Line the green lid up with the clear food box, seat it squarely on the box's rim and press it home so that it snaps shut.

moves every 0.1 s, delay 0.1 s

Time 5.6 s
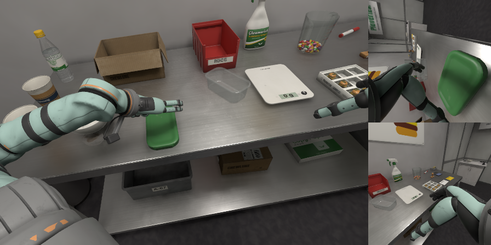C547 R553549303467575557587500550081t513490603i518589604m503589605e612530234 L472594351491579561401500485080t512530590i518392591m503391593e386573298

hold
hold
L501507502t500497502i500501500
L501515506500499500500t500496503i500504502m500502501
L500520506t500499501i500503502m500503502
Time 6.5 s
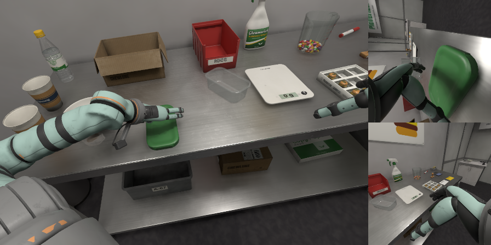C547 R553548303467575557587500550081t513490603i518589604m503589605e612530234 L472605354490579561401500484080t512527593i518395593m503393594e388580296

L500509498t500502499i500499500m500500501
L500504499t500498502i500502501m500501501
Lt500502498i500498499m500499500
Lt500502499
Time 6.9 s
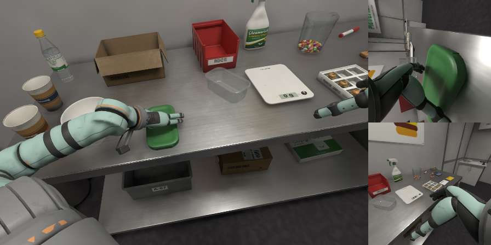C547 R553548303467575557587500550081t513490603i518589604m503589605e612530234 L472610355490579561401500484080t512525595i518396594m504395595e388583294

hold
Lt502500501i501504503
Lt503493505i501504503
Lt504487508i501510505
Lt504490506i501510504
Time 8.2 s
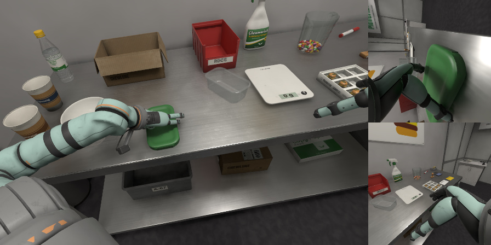C547 R553548303467575557587500550081t513490603i518589604m503589605e612530234 L472610354490579561401500484080t516518600i519408600m504394595e388583294

hold
L500497499
L501493500
L502487500e502496507
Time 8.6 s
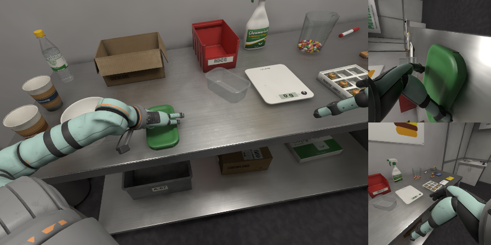C547 R553548303467575557587500550081t513490603i518589604m503589605e612530234 L472610355490579561401500484080t516518600i520409600m504394595e388583295

L506481502500499500500e504493514
L511477506500498500500e508488522
L518476512499497500500e515485532
L525476516499495500500e523486539
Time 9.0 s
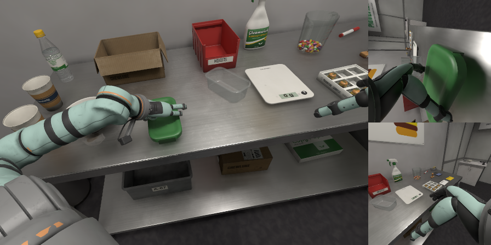C547 R554548303467575558587500550081t513490603i518589604m503589605e612530234 L476602357489579560402500482080t516518600i520409600m504394595e390580301

L531477521500492499500e532490543
L535479525500491499500e540494543
L538482526499490499500e548501540
L540484526499489499500e553507535
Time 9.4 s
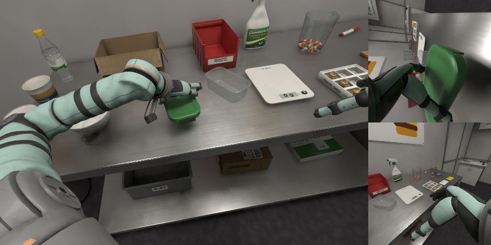C547 R553548303467575557587500550081t513490603i518589604m503589605e612530234 L490593367482580557405500470080t516518600i520409600m504394595e404574319

L541488526500489499500
L541491526500489499500
L540493526500490499500
L538495524500491499500
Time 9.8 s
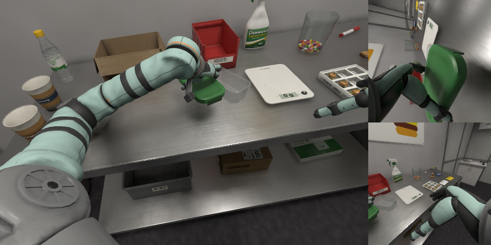C547 R553548303467575558587500550081t513490603i518589604m503589605e612530234 L507589380472581552412500453080t516518600i520409600m504394595e427577332

L535497522500492499500
L531498520500493499500
L526500516500495499500
L523501513500496499500
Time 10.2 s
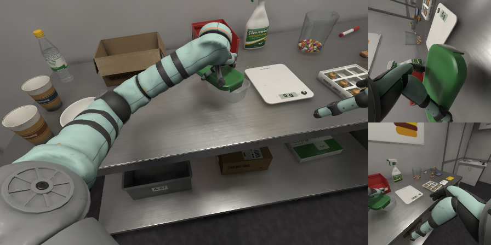C547 R553548303467575558587500550081t513490603i518589604m503589605e612530233 L521588390467582547418499443080t516518600i520409600m504394595e448576337

L519501511501497499500
L514501509501498499500
L507501504
L503500500
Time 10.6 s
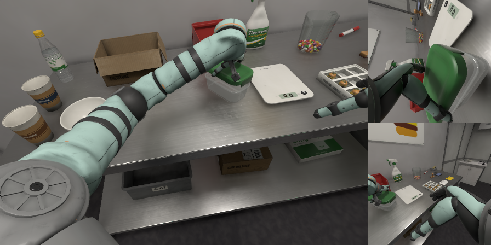C547 R553548303467575558587500550081t513490603i518589604m503589605e612530234 L528589395465582545421500439080t516518600i520409600m504394595e459575337

hold
hold
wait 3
L499499498
hold
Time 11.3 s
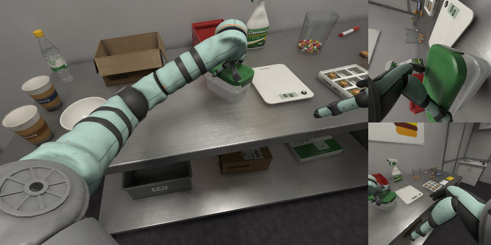C547 R553548303467575557587500550081t513490603i518589604m503589605e612530233 L529589395466582546421501439080t516518600i520409600m504394595e459575337

hold
hold
L499501497503500499500
L498504494505500497500
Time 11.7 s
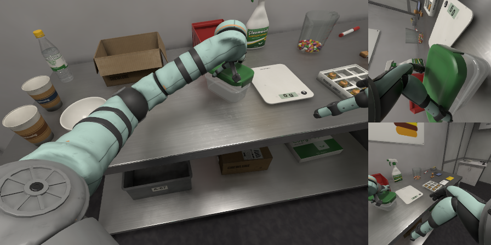C547 R553548303467575557587500550081t513490603i518589604m503589605e612530233 L529590395466582546421501439080t516518600i520409600m504394595e459575337

L497505494505500497500
L498505495504500498500
L499506496
L500506498
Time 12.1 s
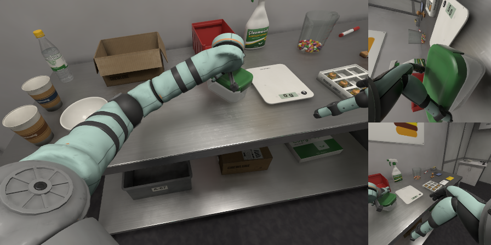C547 R553548303467575557587500550081t513490603i518589604m503589605e612530234 L528593394469580552421508439080t516518600i520409600m504394595e456579336

L500505499
L500504500
L500502501
L500500502
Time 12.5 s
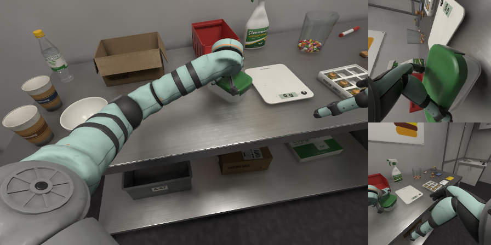C547 R553548303467575558587500550081t513490603i518589604m503589605e612530234 L528595394469580552421508439080t515518599i520409600m504394595e455580336

R500499499 L500500503
L501501503498500500500
L500503502496500501500
L500504501495500502500
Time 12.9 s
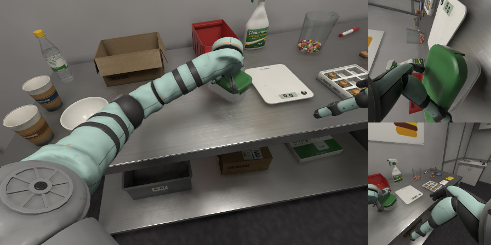C547 R553548303467575558587500550081t513490603i518589604m503589605e612530234 L528596395469581550421507439080t514519599i520409600m504394595e456579336

L500505501495500502500
L499506502496500502500
L499505501497500502500
L499504501t505492503
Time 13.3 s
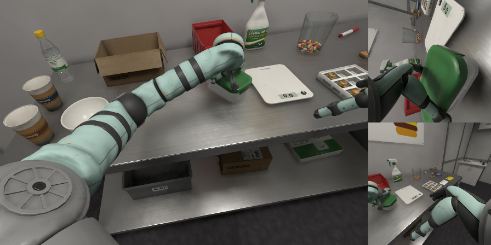C547 R553548303467575558587500550081t513490603i518589604m503589605e612530234 L529597396467583545421501439080t513520598i519409600m504394595e458578337

Lt507492503
Lt509492504
L499502500
L499498500i501506502
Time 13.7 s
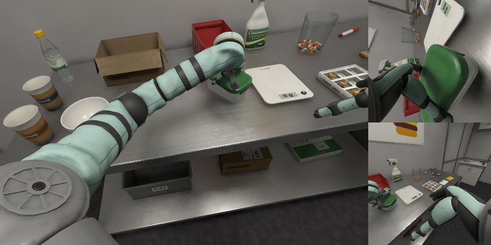C547 R553548303467575558587500550081t513490603i518589604m503589605e612530234 L529597396466583544421500439080t517521598i519410600m504394595e459578337

L499494500t505490504
L500489500
L500484499
L499488498
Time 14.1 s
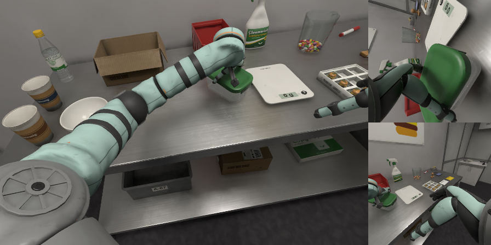C547 R553548303467575557587500550081t513490603i518589604m503589605e612530233 L528594395466583544421500439080t522520599i520409600m504394595e459577336

hold
hold
L500498499
hold
hold
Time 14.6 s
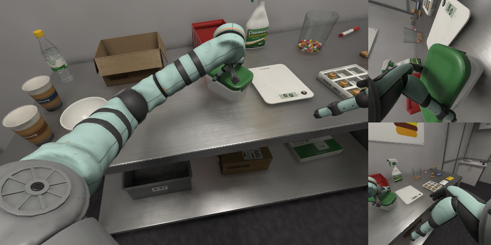C547 R553548303467575558587500550081t513490603i518589604m503589605e612530233 L528592396466583544421500439080t522520599i520409600m504394595e459576337

L498498500497501497500
L497498502494501494500
L497500503493501494500
L498503502493501495500
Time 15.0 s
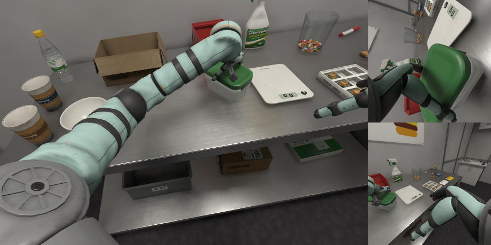C547 R553548302467575558587500550081t513490603i518589604m503589605e612530233 L528592396470586540420500440080t522520599i520409600m504394595e458576337

L499505500495500497500
L499506499498500498500
L500505498
L501504498
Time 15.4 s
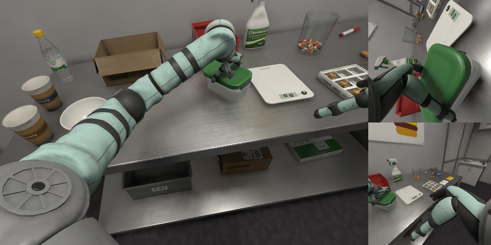C547 R553548303467575557587500550081t513490603i518589604m503589605e612530233 L527595397475591534420500440080t522520599i520409600m504394595e457576337

L502502498
L504500498
L504499499499500502500
L503499499499500503500
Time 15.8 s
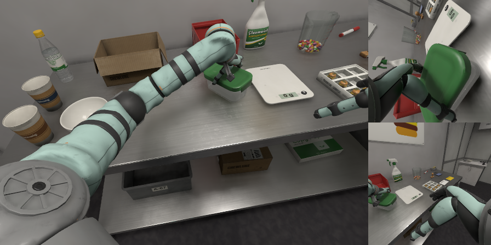C547 R553548303467575557587500550081t513490603i518589604m503589605e612530233 L529597397475591534420501440080t522520599i520409600m504394595e458577336

L502501498499500505500
L502502498499500506500
L501502499499500506500
L501502499499500505500
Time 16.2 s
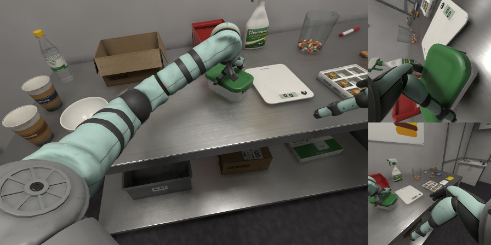C547 R553548303467575557587500550081t513490603i518589604m503589605e612530233 L530598397469589532420494440080t522520599i520409600m504394595e461576337

hold
hold
L499498498500500500500
hold
L500498499
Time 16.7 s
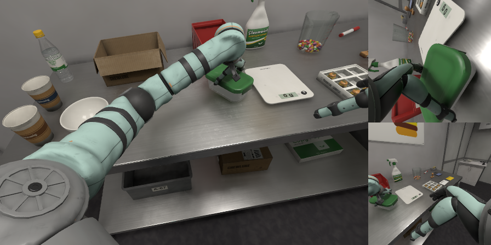C547 R553548302467575557587500550081t513490603i518589604m503589605e612530233 L530599397465588531420489440080t522520599i520409600m504394595e463575336

L500499499501500499500
L500501498502500498500
L500502498502500497500
L499502499502500497500
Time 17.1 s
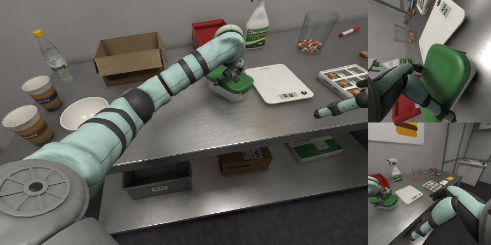C547 R553548303467575558587500550081t513490603i518589604m503589605e612530233 L530600397466588533420492440080t521520599i520409600m504394595e463576336

L499503499502500498500
L499504500
L499505500501500499500
L499506499
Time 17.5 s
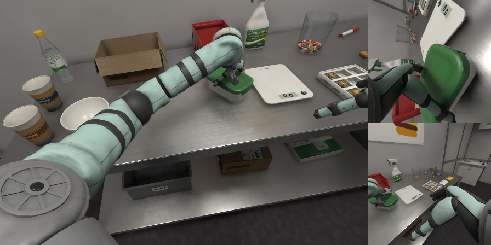C547 R553548303467575558587500550081t513490603i518589604m503589605e612530234 L530600397468588534420495440080t519521598i520409600m504394595e462577337

hold
Lt505490504
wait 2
L499503500t503495502i500503501
L499502500t499500500i500500501
L499501500t499501499i500499499m500499499
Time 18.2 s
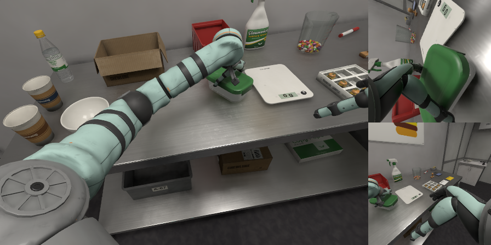C547 R553548303467575558587500550081t513490603i518589604m503589605e612530234 L530601397468589534420494440080t518522598i519409600m504394595e462577337

L498499500t499501499i500498499m500498498
L498493499t499502498i500498498m500497497
L499486498t499503498i500497498m500496497
L499476496t500505496i500495497
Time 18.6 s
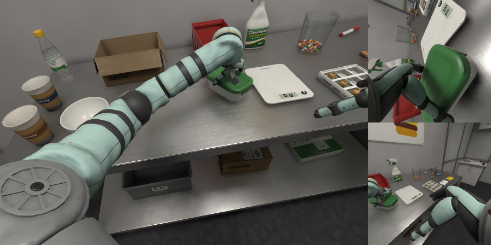C547 R553548303467575557587500550081t513490603i518589604m503589605e612530233 L530599397469589534420495440080t517524596i519407599m504392592e461577336

L498469492t499505496i499492497m500499500
L498466487t498503497i499491497m500502502
L498465482t497501498i499492496
L498470479i499495497
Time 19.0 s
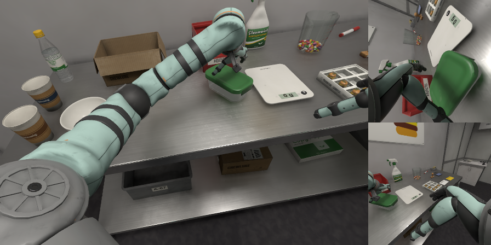C547 R553548302467575558587500550081t513490603i518589604m503589605e612530233 L529586393469588535420496440080t515529592i518398595m504391592e461573338

L497476478t498500500i500497498
L497482479i500498499
L498487482
L499492489
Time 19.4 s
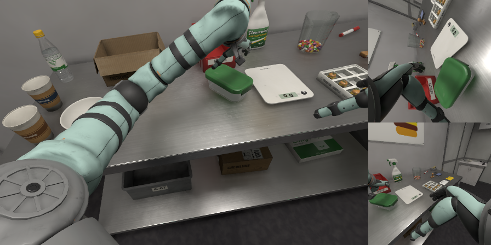C547 R553548303467575558587500550081t513490603i518589604m503589605e612530233 L528577384469588535420496440080t513529592i518394593m504392593e460571338

hold
hold
hold
hold
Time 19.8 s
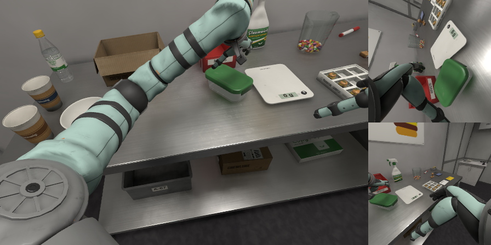C547 R553548303467575557587500550081t513490603i518589604m503589605e612530233 L528576383469588535420496440080t513529592i518393592m504392593e460570339

hold
hold
hold
hold
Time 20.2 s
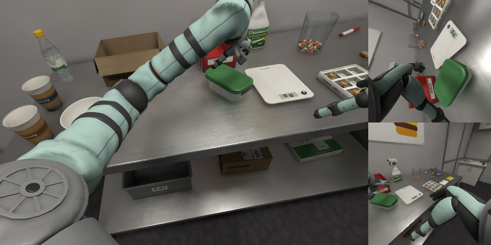C547 R553548303467575558587500550081t513490603i518589604m503589605e612530233 L528576383469588535420495440080t513529592i518393592m504392593e460570339

hold
hold
hold
hold
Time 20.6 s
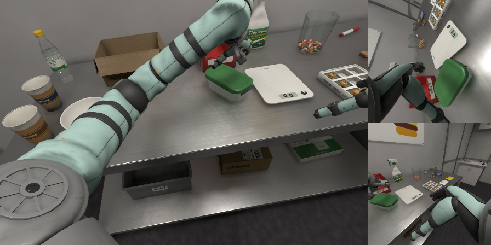C547 R553548303467575558587500550081t513490603i518589604m503589605e612530233 L528576383469588535420495440080t513529592i518393592m504392593e460570339

done
